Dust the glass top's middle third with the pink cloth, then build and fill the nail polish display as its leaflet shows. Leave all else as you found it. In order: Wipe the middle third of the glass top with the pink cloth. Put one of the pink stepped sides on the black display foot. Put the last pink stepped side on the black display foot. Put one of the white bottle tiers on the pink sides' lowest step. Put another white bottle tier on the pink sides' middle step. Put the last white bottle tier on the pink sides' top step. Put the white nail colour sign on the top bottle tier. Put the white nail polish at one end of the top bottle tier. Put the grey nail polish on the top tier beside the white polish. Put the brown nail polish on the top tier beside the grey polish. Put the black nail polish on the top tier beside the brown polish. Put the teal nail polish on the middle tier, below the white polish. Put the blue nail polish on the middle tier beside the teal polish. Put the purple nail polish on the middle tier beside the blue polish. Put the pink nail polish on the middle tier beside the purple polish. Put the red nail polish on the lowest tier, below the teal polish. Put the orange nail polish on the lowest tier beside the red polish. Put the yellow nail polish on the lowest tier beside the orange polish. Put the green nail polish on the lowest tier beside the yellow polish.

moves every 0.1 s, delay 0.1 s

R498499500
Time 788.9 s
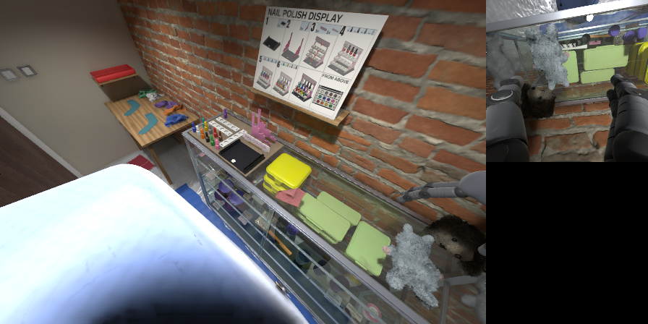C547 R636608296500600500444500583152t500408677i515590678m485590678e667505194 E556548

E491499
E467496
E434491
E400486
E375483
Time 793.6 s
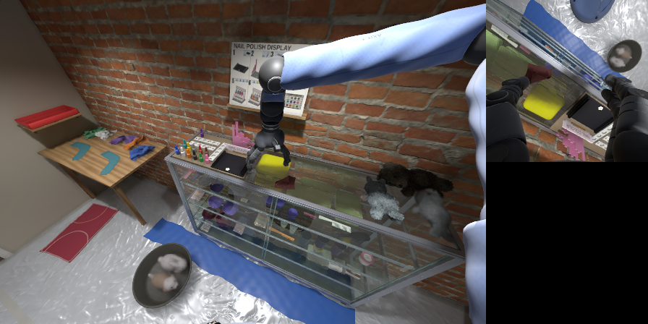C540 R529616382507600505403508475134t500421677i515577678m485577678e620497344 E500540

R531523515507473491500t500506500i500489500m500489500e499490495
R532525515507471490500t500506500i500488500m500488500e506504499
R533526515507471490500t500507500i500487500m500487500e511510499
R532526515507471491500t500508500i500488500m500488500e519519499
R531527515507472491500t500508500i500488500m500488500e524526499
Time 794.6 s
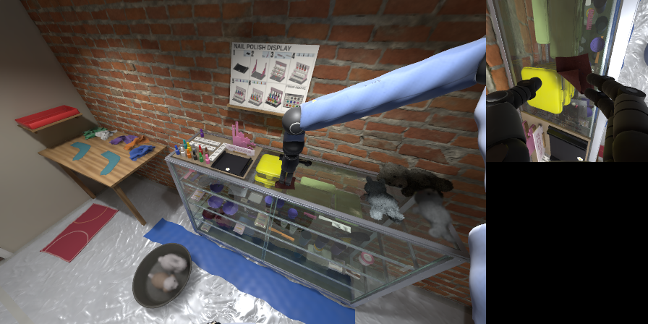C540 R560650401516592536463540416071t500446677i515540678m485540678e633514343 E500540

R504522506t500511500i500488500m500488500
R499512501501500500500t500512500i500488500m500488500
Rt500512500i500488500m500488500
Rt500512500i500488500m500488500
Rt500512500i500488500m500488500
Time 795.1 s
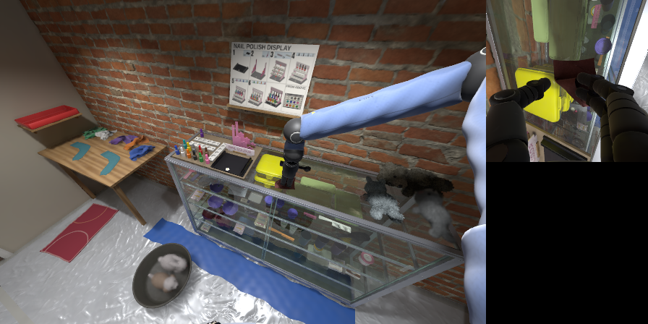C540 R560655402516591537463540416039t500462677i515524678m485524678e634520344 E500540

R500499499t500512500i500495500m500495500
Rt500512500i500495500m500495500
R499498499t500512500
Rt500502499i500496499m500496499
R497497498t500509496i500489497m500489497
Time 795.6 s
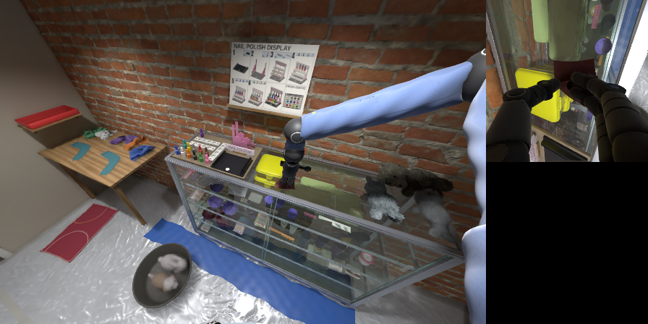C540 R560655402516591537463540416014t500478676i515515678m485515678e634520344 E500540

Rt500502499i500499499m500499499
Rt500510498i500495498m500495498
R499499499t500513496i500493497m500493497
Rt500497501i500502501m500502501
Rt500500501i500498500m500498500
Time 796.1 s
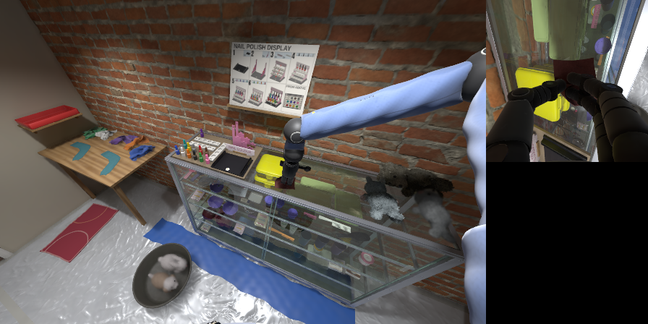C540 R560655402516591537463540416000t500490673i515507675m485507675e634520344 E500540

Rt500493504i500508503m500508503
Rt500498502i500506502
hold
R499501499
R499503499
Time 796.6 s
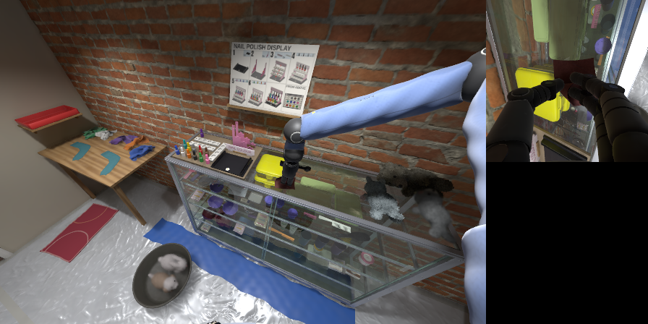C540 R560656402516591537463540416009t500483676i515515678m485515678e634520344 E500540

R499504499
R499504499e505512500
R498504498e507518500
R499504498e509520499
R499505499e508517499
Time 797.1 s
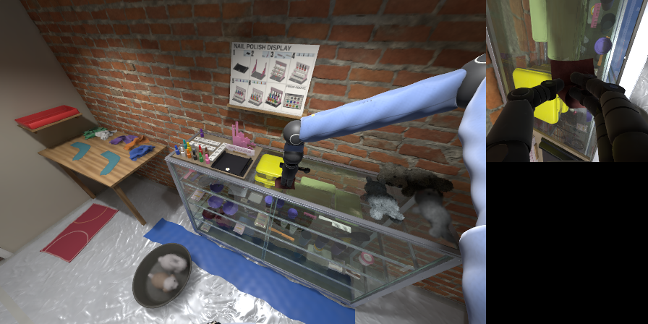C540 R560658402516592537463540416009t500483676i515515678m485515678e636525345 E500540

R499505499e504510500
R499505499
R498504498
R498504498
R499506499m500503501
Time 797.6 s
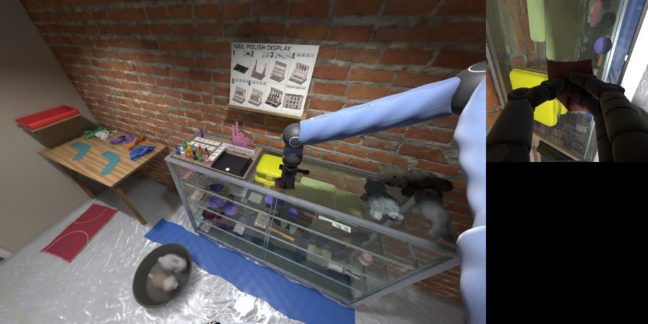C540 R560661402516591537463541416006t500483676i515513677m485512677e636528346 E500540

R500507499i500504501
R499497499m500507503
Ri500508503
Ri500507503m500508503
Ri500502501m500506502
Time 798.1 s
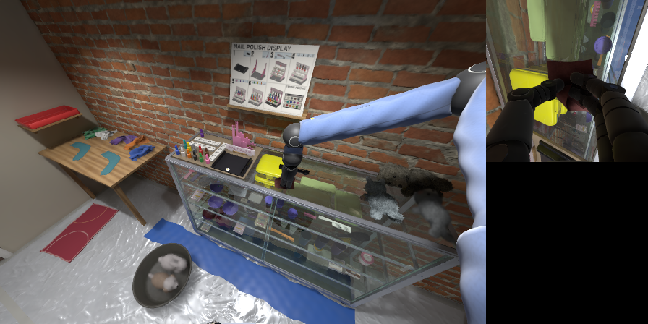C540 R560660402516592537463540416008t500483676i515515677m485514677e636528345 E500540

Ri500502501m500507502
R499500498m500507502
R506501496i500503502m500507503
R517502492
R532503486
R545503481
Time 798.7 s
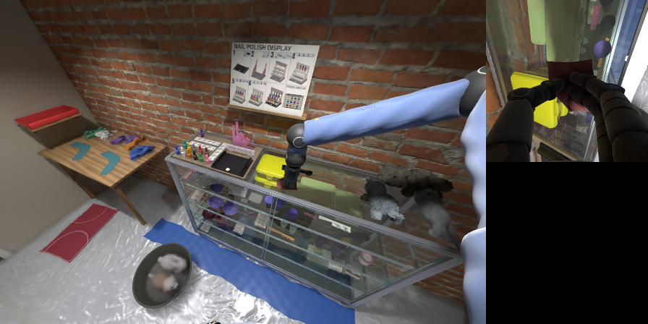C540 R567661400516591537463541416008t500483676i515514678m485514678e643529340 E500540

R553502478
R554502478m500508503
R554503478i500505501
R552503479
R553502478m500509503
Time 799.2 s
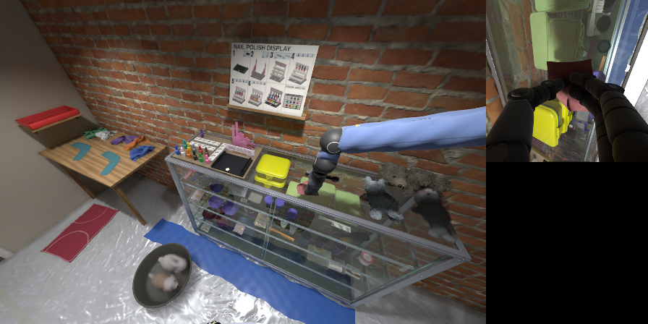C540 R597661389516591537463541416008t500483676i515514677m485514677e668534316 E500540

R553502478i500506502m500510504
R554503478
R555503478
R545503473
R527503465
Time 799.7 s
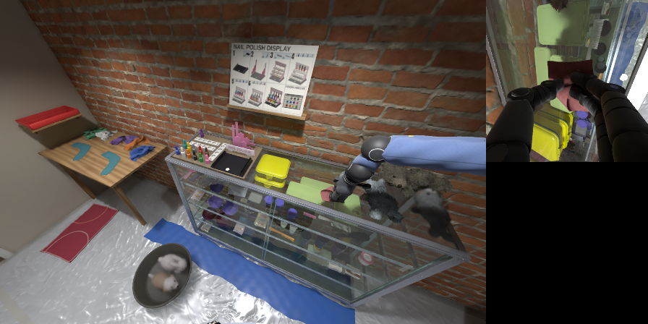C540 R622661378515591537463540416008t500483676i515515677m485514678e686543285 E500540

R508503461i500506503m500511504
R492502464
R476502479m500512504
R460503501
R450503517
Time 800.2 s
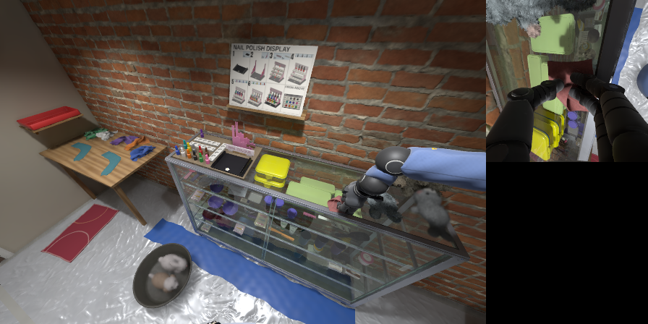C540 R614661368516591538463541417009t500483676i515515678m485515678e687545285 E500540

R447503522m500512503
R446503522i500507502
R447503520m500512504
R447502520m500512504
R448502520m500512504
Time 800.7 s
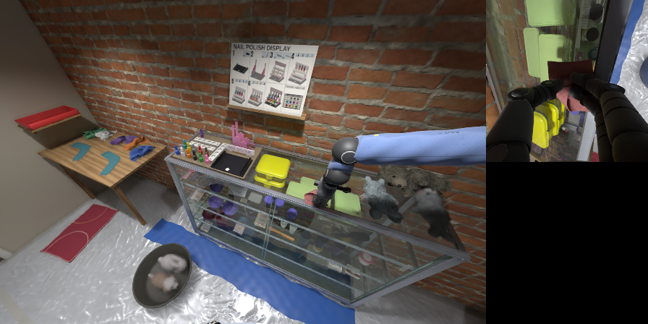C540 R586660380516591537463541416010t500483676i515516678m485515678e668539317 E500540

R447502521
R447502521
R447503521
R446503521m500511504
R447502521
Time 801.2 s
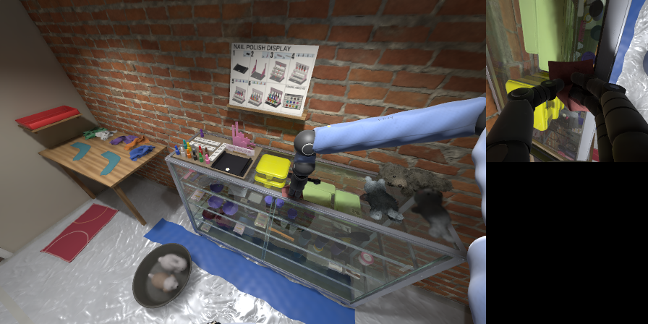C540 R559660391516592537463540416010t500483676i515516678m485516678e644538342 E500540

R447503521i500505502
R447503521
R446502521
R447502521i500504502m500510504
R446503522
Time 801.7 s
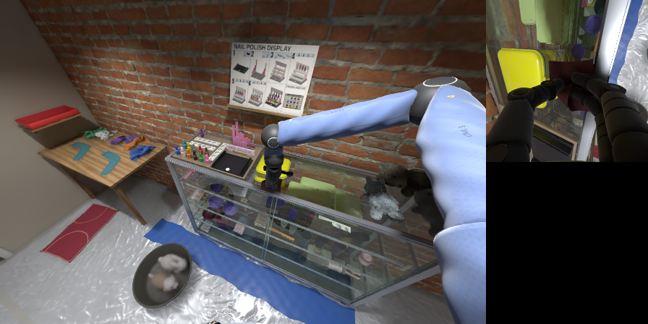C540 R536660402516592537463540416011t500483676i515517679m485517679e618539358 E500540

R447503521
R446502521501499500500i500503501
R463503527
R491503539
R515503548m500509503
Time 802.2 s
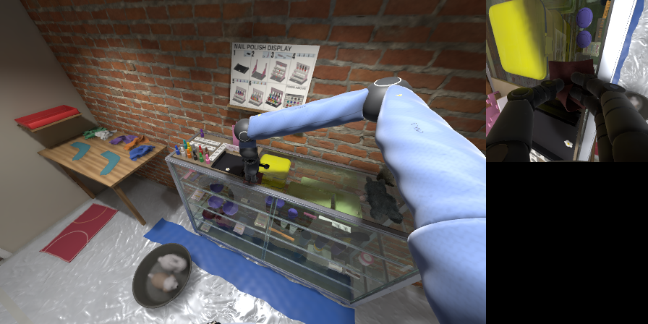C540 R517660416516592537464540416011t500483676i515517679m485516679e601542366 E500540

R525503552
R524503552501500500500i500502501
R523503552
R521503552i500501500
R521502551
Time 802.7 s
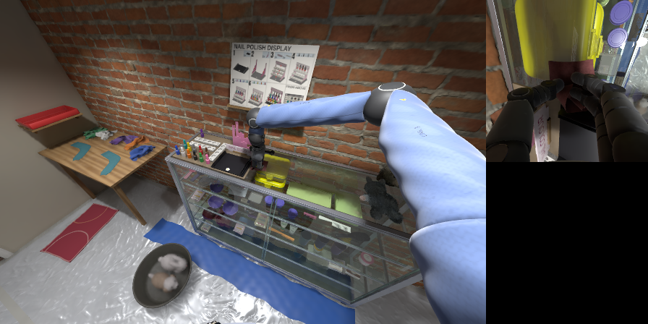C540 R528660444516592536463540416010t500483676i515517679m485516679e604545365 E500540

R523502551
R524503552
R524503551m500508502
R523502552
R529502535i500500501
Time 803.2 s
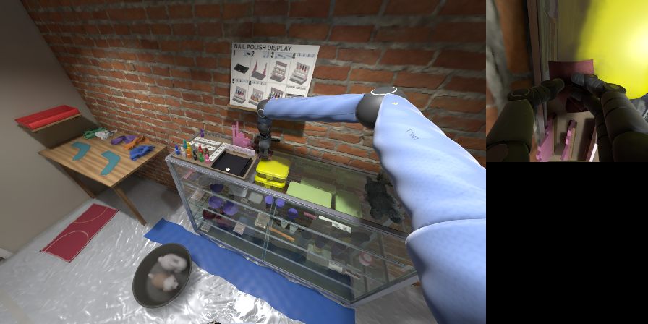C540 R540660471515592536463539416010t500483676i515516678m485516678e599548366 E500540

R540502507
R550502483
R554502475i500501500m500508503
R554502474
R551503476m500507503
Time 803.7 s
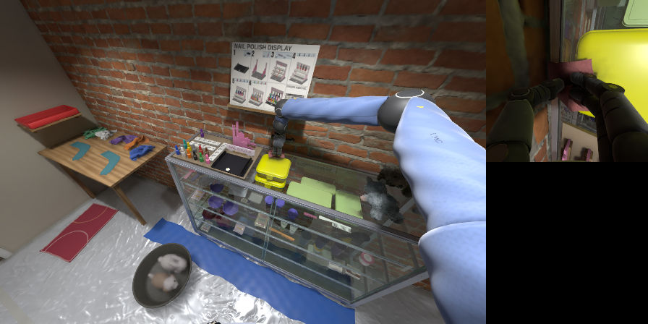C540 R567660465515591538463541416010t500483676i515515678m485516678e620548358 E500540

R551503476
R551503476
R551503476i500502501m500508504
R551503476m500509504
R552503476i500503501
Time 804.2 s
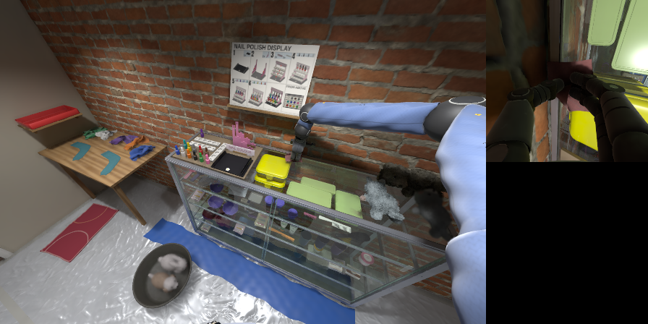C540 R591660455516591538463541416008t500483676i515514678m485514678e643548343 E500540

R552503475
R552503475m500510504
R552503476
R552504476i500503501m500511504
R551504475
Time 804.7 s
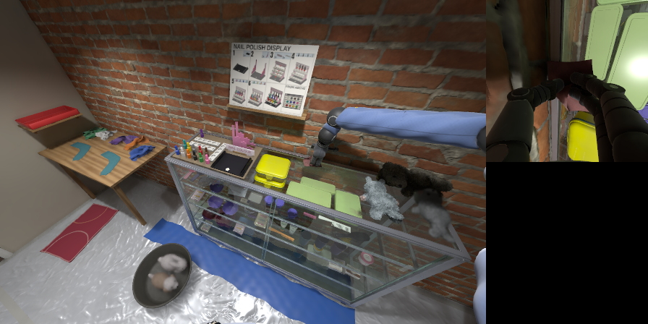C540 R617660444515591538464541416008t500483676i515515678m485514678e662549326 E500540

R553503474i500504501
R553503475m500512503
R552504476
R551504476i500504502m500512504
R540503480i500504502m500512504
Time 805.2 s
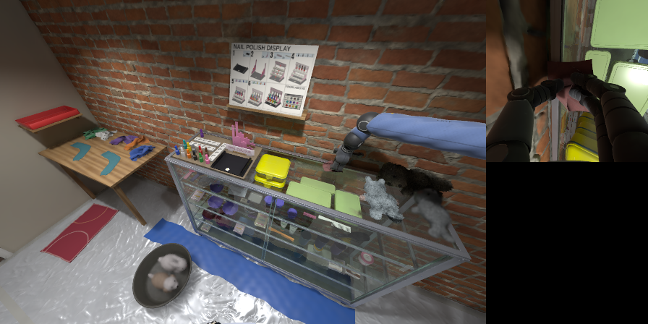C540 R647660432515591538463541416009t500483676i515515678m485515678e676551306 E500540

R521503488m500513504
hold
hold
Ri500504502m500512504
hold
